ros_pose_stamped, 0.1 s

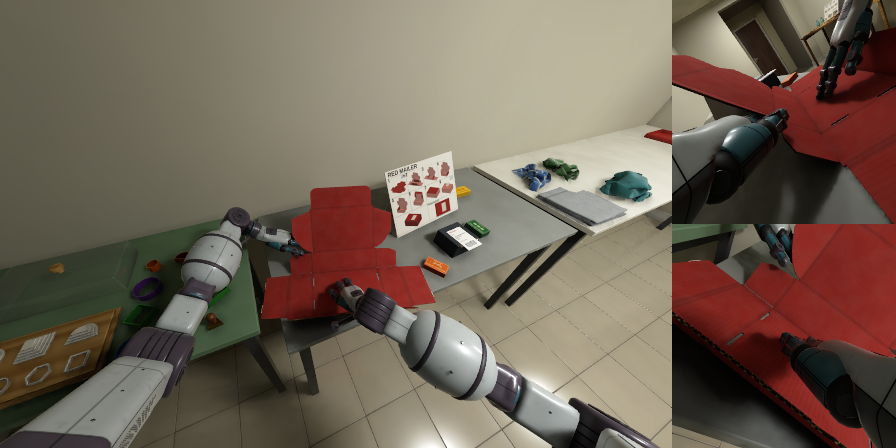R 510 -51 778, -6 -1 -100, 98 21 -6, 35, tips 72 128 92, 37 177 120, 6 190 126. L 756 193 797, 3 -23 -97, -13 96 -23, 35, tips 72 -128 92, 38 -177 119, 6 -190 126. Base. Head 0 42. Camera 156 0 1515, 74 0 -67, 0 -100 0
right_pose: {position: {x: 0.5103, y: -0.0506, z: 0.7777}, orientation: {x: -0.628, y: -0.778, z: 0.023, w: 0.018}}
right_gripper: {position: 0.0350}
right_thumb: {thumb_x: 0.0721, thumb_y: 0.1280, thumb_z: 0.0916}
right_index: {index_x: 0.0375, index_y: 0.1772, index_z: 0.1196}
right_middle: {middle_x: 0.0060, middle_y: 0.1896, middle_z: 0.1260}
left_pose: {position: {x: 0.7556, y: 0.1933, z: 0.7967}, orientation: {x: -0.066, y: 0.991, z: -0.117, w: 0.007}}
left_gripper: {position: 0.0353}
left_thumb: {thumb_x: 0.0723, thumb_y: -0.1276, thumb_z: 0.0918}
left_index: {index_x: 0.0380, index_y: -0.1772, index_z: 0.1194}
left_middle: {middle_x: 0.0064, middle_y: -0.1895, middle_z: 0.1257}
base: {forward: 0.0000, left: 0.0000, turn_left: 0.000}
head: {pan: -0.002, tilt: 0.735}

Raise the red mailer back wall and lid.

right_pose: {position: {x: 0.5079, y: -0.0529, z: 0.7687}, orientation: {x: -0.629, y: -0.774, z: 0.050, w: 0.042}}
right_gripper: {position: 0.0197}
right_thumb: {thumb_x: 0.0724, thumb_y: 0.1278, thumb_z: 0.0917}
right_index: {index_x: 0.0377, index_y: 0.1777, index_z: 0.1193}
right_middle: {middle_x: 0.0050, middle_y: 0.1780, middle_z: 0.1377}
left_pose: {position: {x: 0.7463, y: 0.1884, z: 0.8059}, orientation: {x: -0.051, y: 0.992, z: -0.112, w: 0.005}}
left_gripper: {position: 0.0352}
left_thumb: {thumb_x: 0.0724, thumb_y: -0.1282, thumb_z: 0.0921}
left_index: {index_x: 0.0388, index_y: -0.1775, index_z: 0.1186}
left_middle: {middle_x: 0.0064, middle_y: -0.1892, middle_z: 0.1258}
base: {forward: -0.0003, left: 0.0000, turn_left: 0.000}
